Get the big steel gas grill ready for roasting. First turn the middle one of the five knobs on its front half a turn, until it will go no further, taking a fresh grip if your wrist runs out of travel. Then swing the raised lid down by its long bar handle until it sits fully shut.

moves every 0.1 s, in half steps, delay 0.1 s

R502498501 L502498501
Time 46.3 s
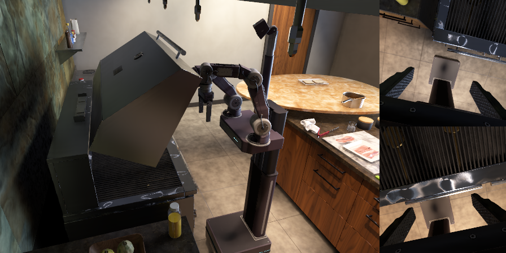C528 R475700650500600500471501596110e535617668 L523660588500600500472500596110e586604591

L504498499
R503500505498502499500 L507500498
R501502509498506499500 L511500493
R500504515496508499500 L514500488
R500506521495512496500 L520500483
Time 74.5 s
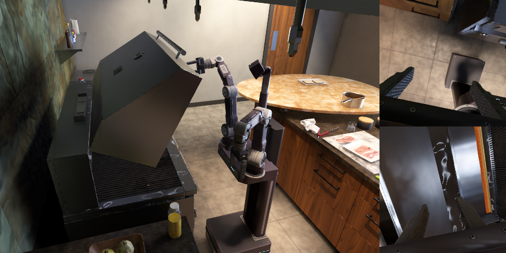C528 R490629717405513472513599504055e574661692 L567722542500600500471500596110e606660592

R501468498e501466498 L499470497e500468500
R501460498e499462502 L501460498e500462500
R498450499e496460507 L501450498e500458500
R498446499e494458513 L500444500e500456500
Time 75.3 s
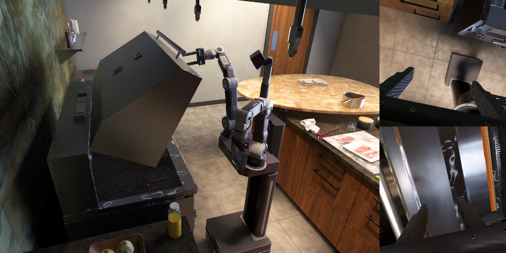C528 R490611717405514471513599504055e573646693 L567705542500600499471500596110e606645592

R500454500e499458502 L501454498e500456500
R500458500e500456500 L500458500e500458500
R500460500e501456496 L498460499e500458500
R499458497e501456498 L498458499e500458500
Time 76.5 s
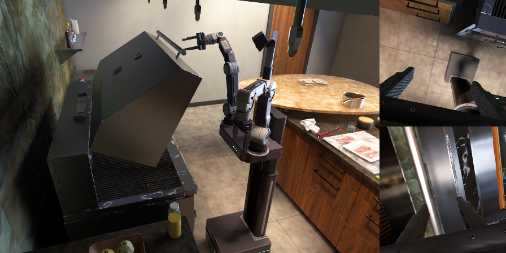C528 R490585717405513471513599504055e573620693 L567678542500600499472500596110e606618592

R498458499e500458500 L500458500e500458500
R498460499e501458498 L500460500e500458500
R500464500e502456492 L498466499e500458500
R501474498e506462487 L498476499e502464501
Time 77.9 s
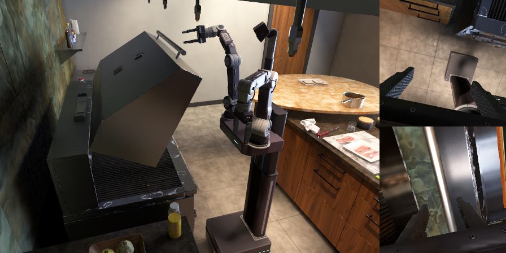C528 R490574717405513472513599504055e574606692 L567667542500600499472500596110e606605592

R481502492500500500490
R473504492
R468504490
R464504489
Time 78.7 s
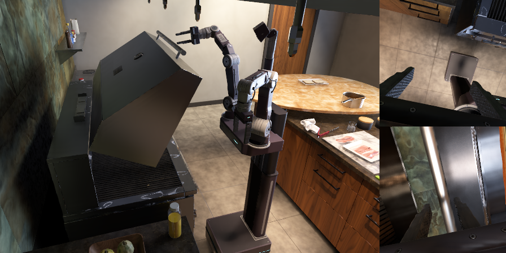C528 R477576713405514471513599504046e570606692 L567667542500600499472500596110e606605592

R460504488
R464504489
R469504491
R475504492
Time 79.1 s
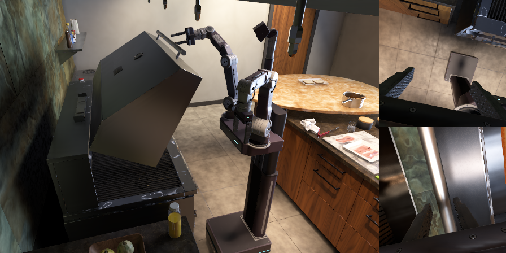C528 R469577711405514471513599504043e567607694 L567667542500600499472500596110e606605592

R481502494
R489500495
R495498496
R497498497
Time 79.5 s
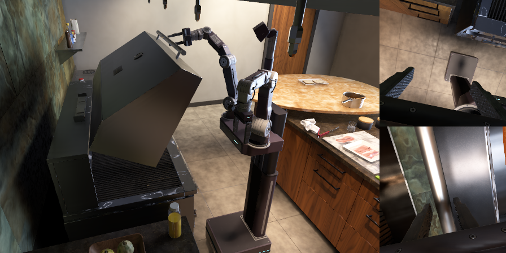C528 R466578710405514471513599504043e566607694 L567667542500600499472500596110e606605592

hold
hold
R500500500500500500496
R498500499
R495502496
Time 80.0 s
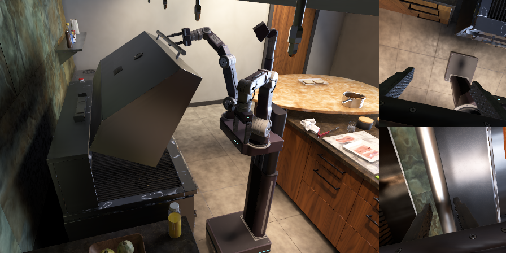C528 R465578709405514471513599504043e565607694 L567667542500600499472500596110e606605592

R495500496500500500496
hold
R500498500500500500496
hold
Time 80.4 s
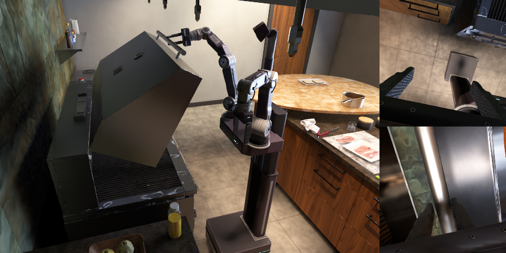C528 R464578709405514471513599504035e565607694 L567667542500600499472500596110e606605592

R503498499499500502496
hold
R501496498500500500496
hold
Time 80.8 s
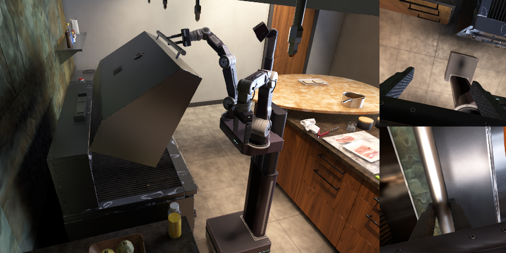C528 R464579709405513471513599504029e565607694 L567667542500600499472500596110e606605592

hold
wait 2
R501498498500500500515
R501498498500500500506
hold
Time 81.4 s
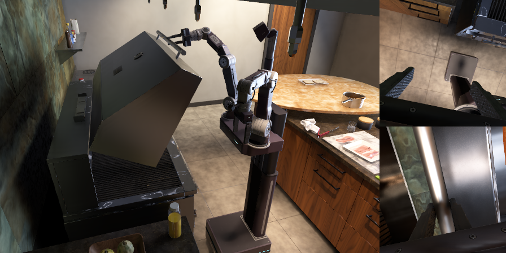C528 R464579709405514471513599504030e565607694 L567667542500600499472500596110e606605592

R501500498500500500496
hold
hold
R500500500500500500496
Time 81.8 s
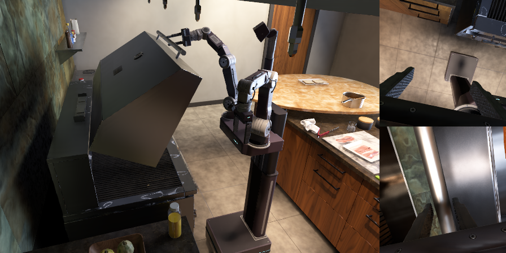C528 R464578709405514471513599504039e565607694 L567667542500600500471500596110e606605592

hold
R500500500500500500496
hold
R501500498500500500496
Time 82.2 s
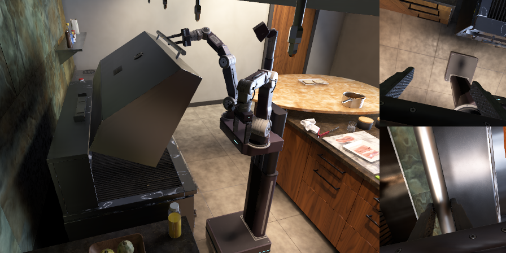C528 R464578709405514471513599504031e565607694 L567667542500600499472500596110e606605592

hold
R501498498500500500496
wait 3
R501498498500500500514
R501498498500500500506
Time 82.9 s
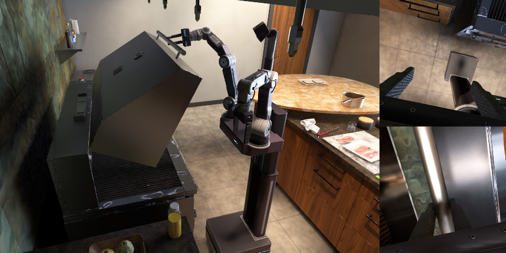C528 R464579709405514471513599504029e565607694 L567667542500600499472500596110e606605592

hold
hold
hold
R496500499
R492502498
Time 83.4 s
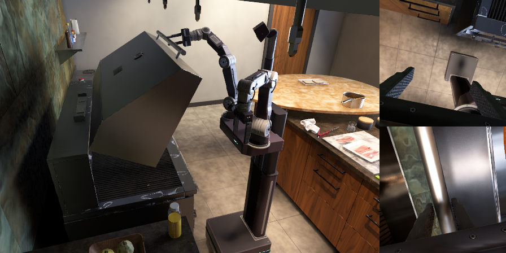C528 R464578709405514471513599504035e565607694 L567667542500600499472500596110e606605592

R491502495
R491500495
R490500497
R494500498
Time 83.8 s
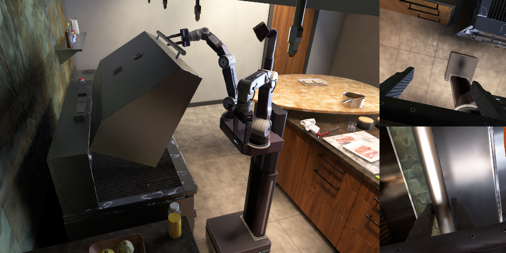C528 R462579708405514471513599504035e564608694 L567667542500600499472500596110e606605592

hold
hold
R501498498
hold
R501500498500500500496
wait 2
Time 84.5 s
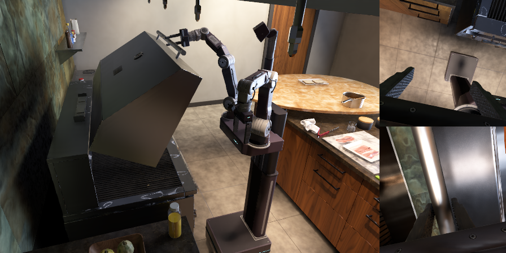C528 R462579708405514471513599504035e564608694 L567667542500600499472500596110e606605592

R500498500500500500496
hold
R500498500500500500496
hold
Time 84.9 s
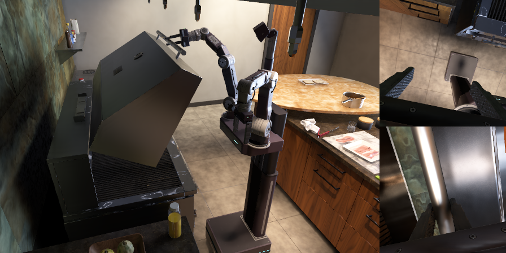C528 R462579708405514471513599504029e564608694 L567667542500600500472500596110e606605592

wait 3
R502502501
R506506502
R510514503
R515524505499500502500
R523534507
R527542508500502500500
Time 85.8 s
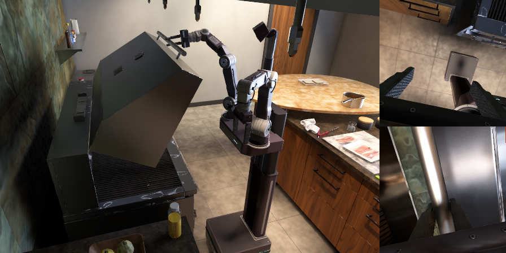C528 R463581709405512471511599504029e567607692 L567667542500600500471500596110e606605592

R531550509
R532558510500500500500
R534564511500500500500
R534568511500500500500
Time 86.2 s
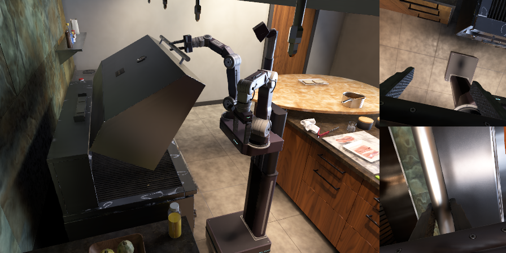C528 R468589710405509471508600503029e574605686 L567667542500600500472500596110e606605592

R532570510500500500500
R531570509
R529570509501500498500
R525570506500500500500
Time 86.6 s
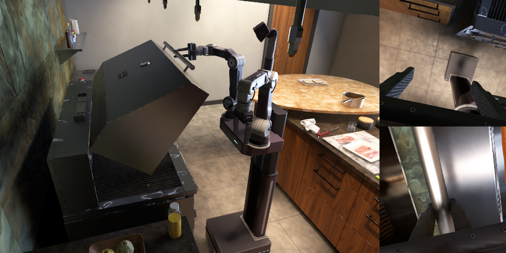C528 R475602712404505472505600502029e578605681 L567667542500600500472500596110e606605592

R524570505500500500500
R524572505500498500500
R522572505500498500500
R519572506500500500500
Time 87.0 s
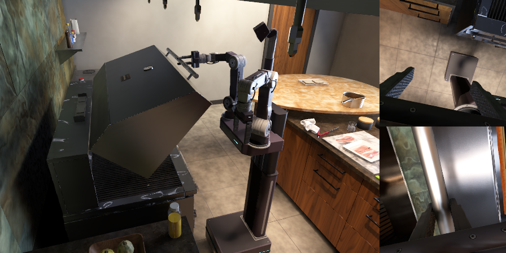C528 R481615714404502471502600501029e579605680 L567667542500600499472500596110e606605592

R516570503500500500500
R514566502500500500500
R510560501500500500500
R506552500
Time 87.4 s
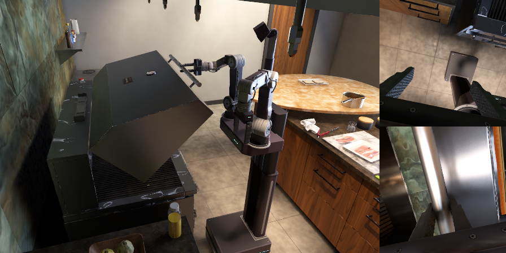C528 R485628715404499471499600500029e578605682 L567667542500600499472500596110e606605592

R503542499501500498500
R501534498500500500500
R496524499
R494518498
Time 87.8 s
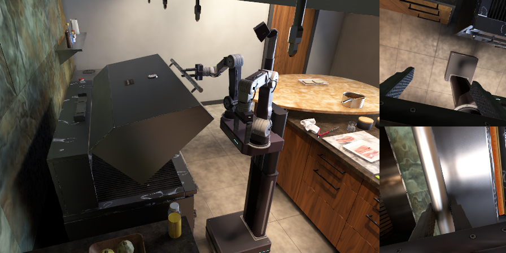C528 R488636716404497472497600500029e576605686 L568667542500600499472500596110e606605592

hold
R492508498
hold
hold
hold
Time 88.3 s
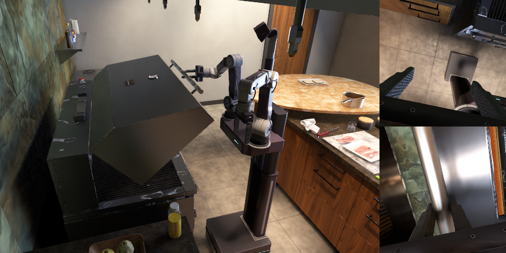C528 R488638716404497471497600499029e576605687 L568667542500600499471500596110e606605592

R498504499
R504504499
R506510500500500500500
R508520502
R510530503
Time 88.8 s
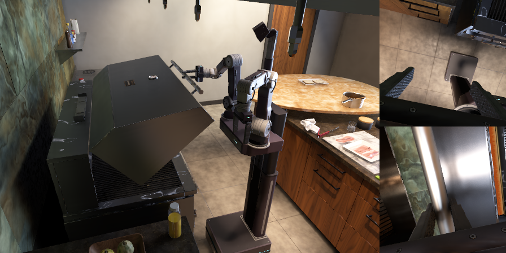C528 R488639716404497471497600499029e576605687 L567667542500600500471500596110e606605592

R510538503500500500500
R511546504499500502500
R511552504499500502500
R511558504499500502500
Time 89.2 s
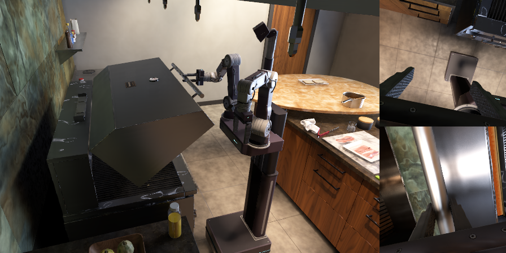C528 R490646717404495471495600499029e573606693 L567667542500600500472500596110e606605592

R510564503499500502500
R510568503
R508570502499500502500
R506570502499500502500
